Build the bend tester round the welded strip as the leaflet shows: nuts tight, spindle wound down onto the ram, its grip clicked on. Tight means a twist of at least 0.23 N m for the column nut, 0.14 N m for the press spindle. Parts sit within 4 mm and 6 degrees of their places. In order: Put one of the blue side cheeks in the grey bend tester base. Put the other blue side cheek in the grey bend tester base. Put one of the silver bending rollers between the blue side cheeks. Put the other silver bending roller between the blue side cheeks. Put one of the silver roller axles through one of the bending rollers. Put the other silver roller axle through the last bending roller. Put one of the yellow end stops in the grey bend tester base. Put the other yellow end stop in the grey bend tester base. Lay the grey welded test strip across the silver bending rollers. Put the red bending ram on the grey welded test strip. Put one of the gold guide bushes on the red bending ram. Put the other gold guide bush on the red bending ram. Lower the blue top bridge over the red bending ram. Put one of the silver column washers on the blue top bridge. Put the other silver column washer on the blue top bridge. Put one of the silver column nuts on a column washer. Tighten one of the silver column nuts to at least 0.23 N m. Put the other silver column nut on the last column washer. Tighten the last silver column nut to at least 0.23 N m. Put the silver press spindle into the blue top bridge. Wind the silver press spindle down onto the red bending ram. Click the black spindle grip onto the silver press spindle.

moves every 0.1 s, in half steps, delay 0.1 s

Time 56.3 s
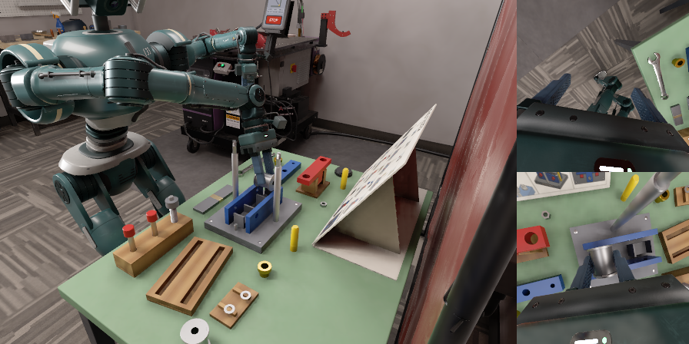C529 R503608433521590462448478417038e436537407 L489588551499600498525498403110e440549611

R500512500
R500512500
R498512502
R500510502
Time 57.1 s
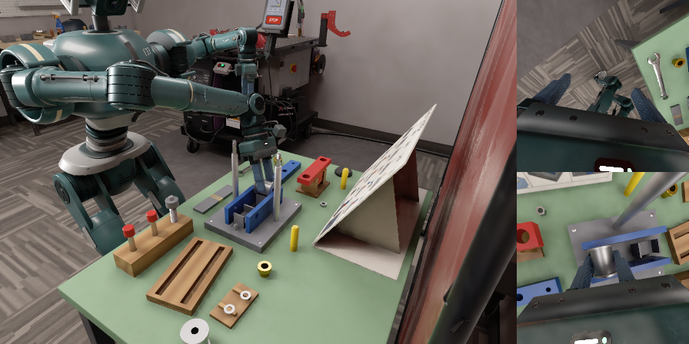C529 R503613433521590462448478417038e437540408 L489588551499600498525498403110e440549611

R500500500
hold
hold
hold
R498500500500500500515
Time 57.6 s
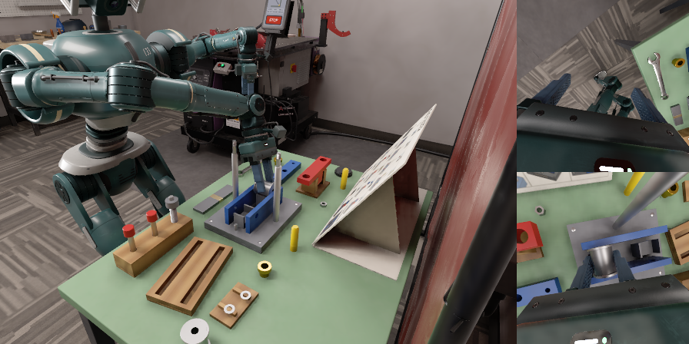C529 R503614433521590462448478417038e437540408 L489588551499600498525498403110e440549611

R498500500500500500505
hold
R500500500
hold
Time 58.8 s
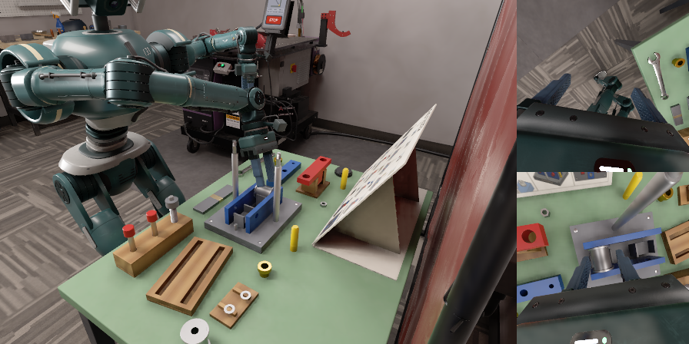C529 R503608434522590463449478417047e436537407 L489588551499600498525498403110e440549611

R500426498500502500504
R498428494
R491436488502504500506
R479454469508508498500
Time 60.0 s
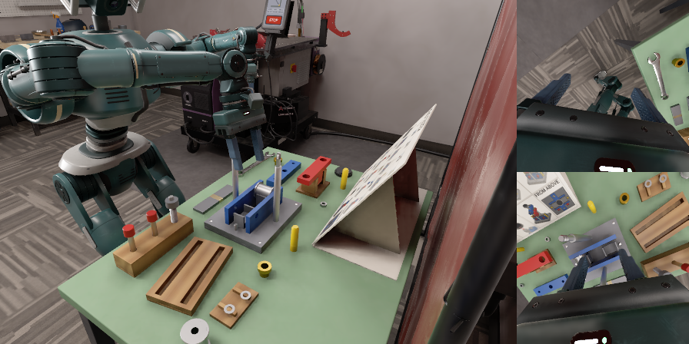C529 R492586413521596483427504432056e415528381 L489588551499600498525498403110e440549611

R482504461522524495500
R482504461522522495500
R484504463524522495500
R486506461524522495500
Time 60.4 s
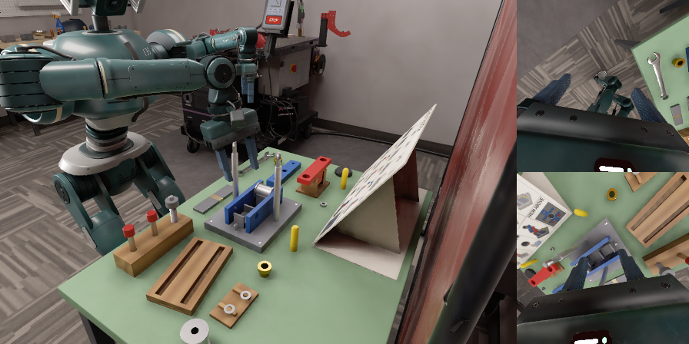C529 R488587405523597496417518448056e406532373 L489588551499600498525498403110e440549611

R484504461524522493505
R484504459524522493500
R484502461524522495500
R486504461524524495497
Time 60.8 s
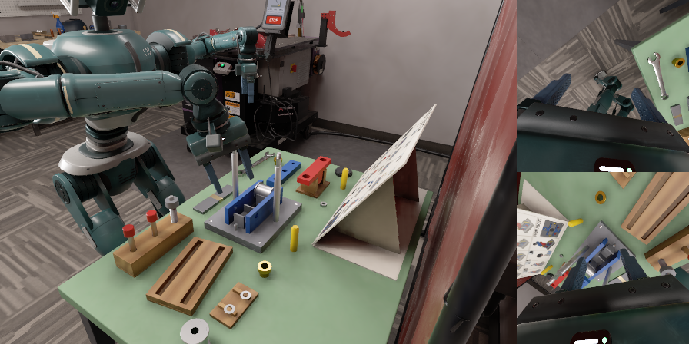C529 R485587397528596508411529465061e399535368 L489588551499600498525498403110e440549611

R486502461522524495500
R484502459522522495500
R484502459524522493500
R484504459524522493500
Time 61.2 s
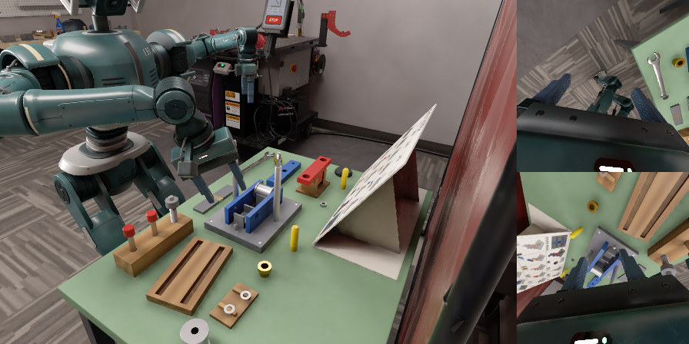C529 R482587387535591521408538490058e387541363 L489588551499600498525498403110e440549611

R486504461524524495500
R486506461524524495505
R488506460522522495500
R488510460522522495497
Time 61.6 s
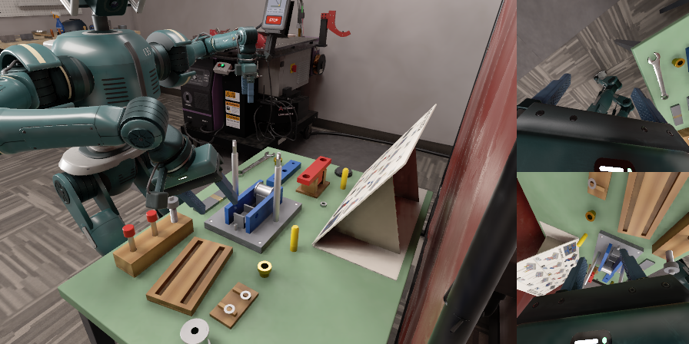C529 R479588378544585530410541514063e379546361 L489588551499600498525498403110e440549611

R488512460524524495500
R488514458522524495500e470512495
R488514456522524495500
R488514458522524495500
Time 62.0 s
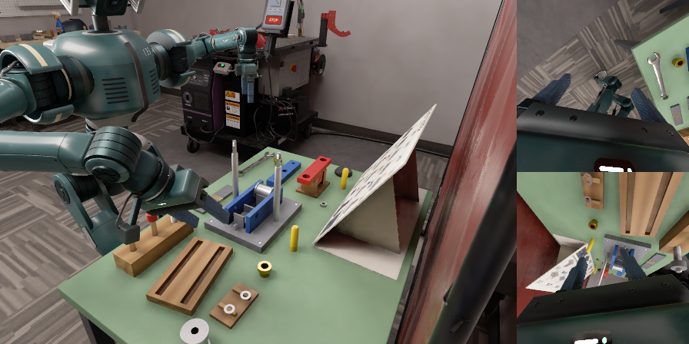C529 R477590368553577535416540537060e372549360 L489588551499600498525498403110e440549611

R488516458522524495500
R488516458522524495500
R486514459524524495500
R486516459524524495500
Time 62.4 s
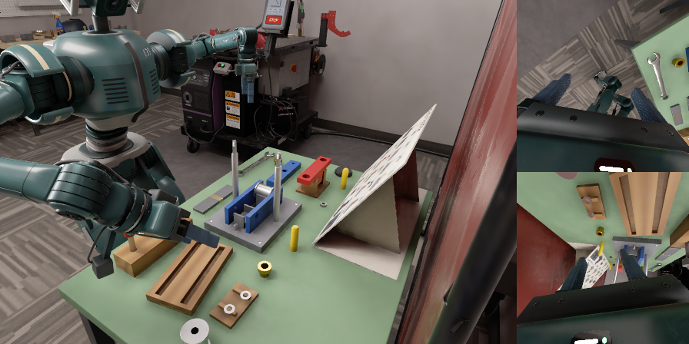C529 R474593359562569537427535558060e367553360 L489588551499600498525498403110e440549611

R488516456522524495504
R488516456522524497500
R486516457522524497500
R488516456522524495497
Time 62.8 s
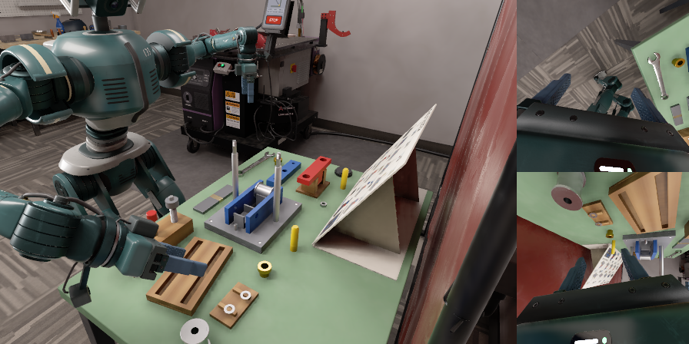C529 R472597349571560536440525576064e364557360 L489588551499600498525498403110e440549611

R488514456522524495500
R488514454522524495500
R486516455522524495500
R488520458522522495500
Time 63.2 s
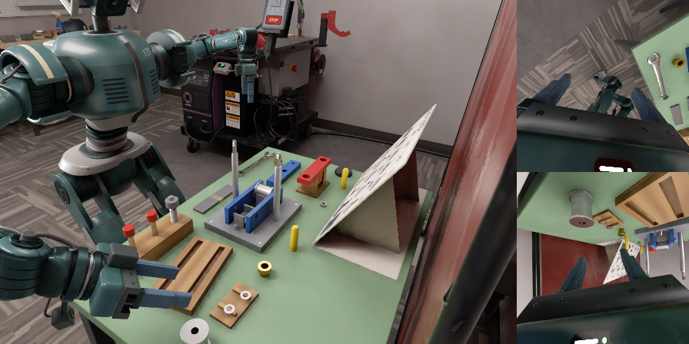C529 R469600338580551532456512589061e362560361 L489588551499600498525498403110e440549611

R490524462520520495500
R501538478514514493500
R510552490510508492500
R514556499506504494500e526530509
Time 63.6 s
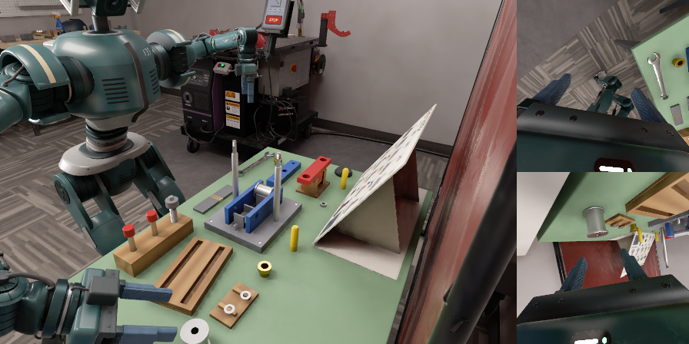C529 R468607331586544528468502595061e364567362 L489588551499600498525498403110e440549611

R512550503502502494500
R510540504
R506528502500500498500
R504514502500500498500
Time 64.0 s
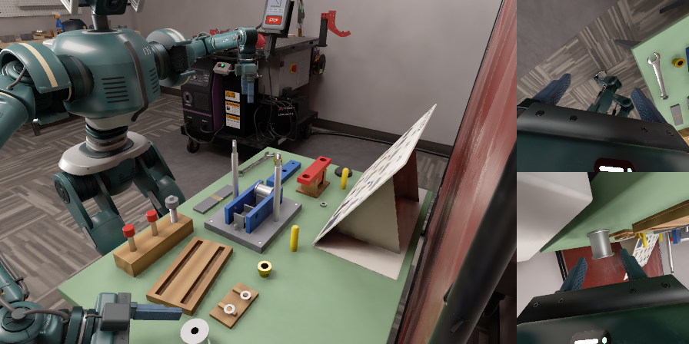C529 R470617332588540527470501595061e369572364 L489588551499600498525498403110e440549611

R502508502
R502504500
hold
hold
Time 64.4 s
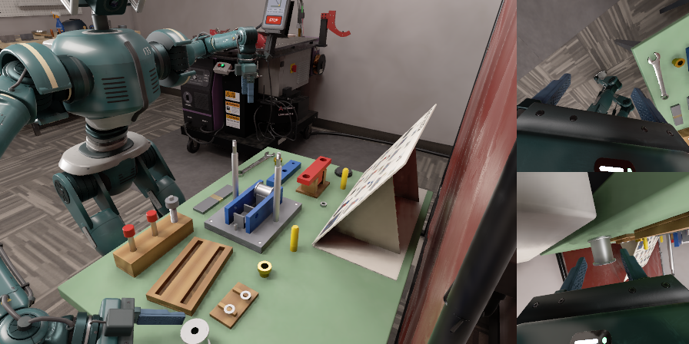C529 R471619332588539527470501595061e369573364 L489588551499600498525498403110e440549611

hold
R502502502
R506506502500500500503
R510510502
R512512503500500500493
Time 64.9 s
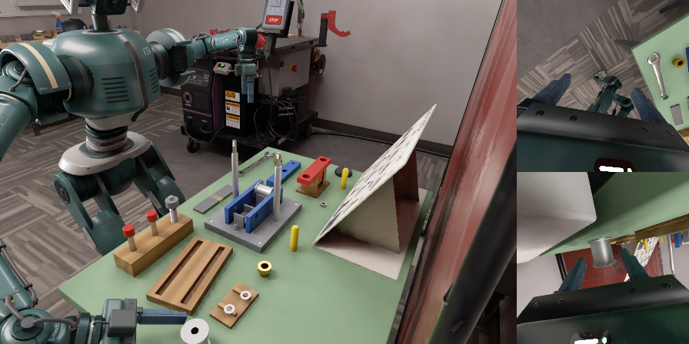C529 R472620332588539528470501595064e371573365 L489588551499600498525498403110e440549611

R512512503
R512510503500500500493
R508508502
R506506502
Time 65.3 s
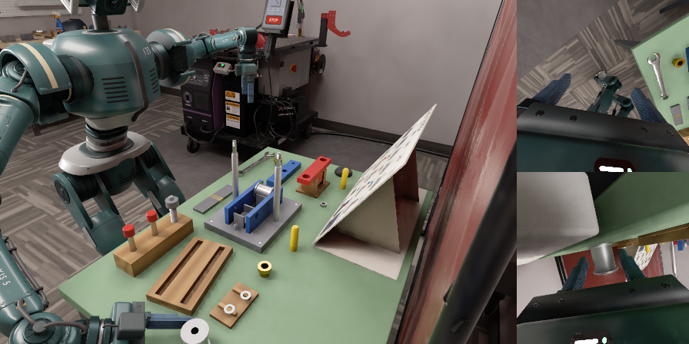C529 R475622333588539528469501595057e374575366 L489588551499600498525498403110e440549611

R504504500
hold
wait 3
R500500500500500500460
R500500500500500500460
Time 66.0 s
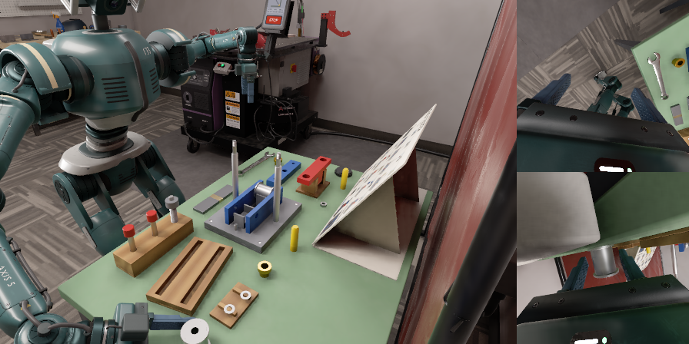C529 R475623333588539528470501595057e375575366 L489588551499600498525498403110e440549611

R500500500500500500460
R500500500500500500460
R500500500500500500463
hold
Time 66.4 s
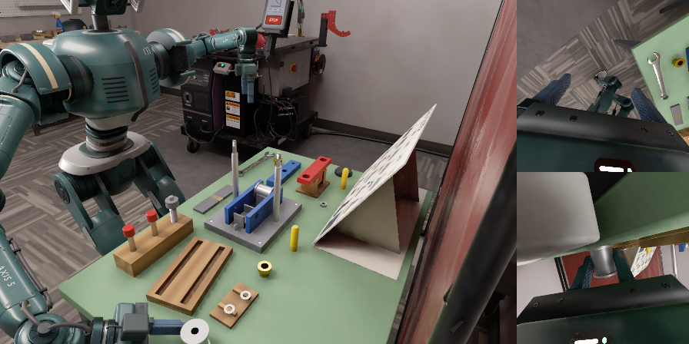C529 R475622333588539528470501595037e375575366 L489588551499600498525498403110e440549611

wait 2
R500490500
R500478500
R500460500
R500450502
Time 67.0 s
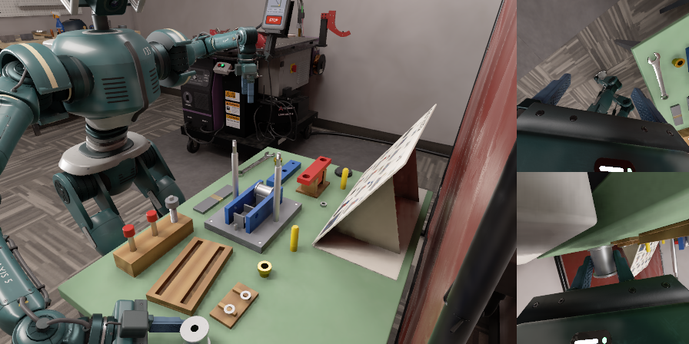C529 R475619333588540528469501595037e372573365 L489588551499600498525499403110e440549611

R498438500
R498436502500498498500
R498446508494494498500
R499460518488490499500
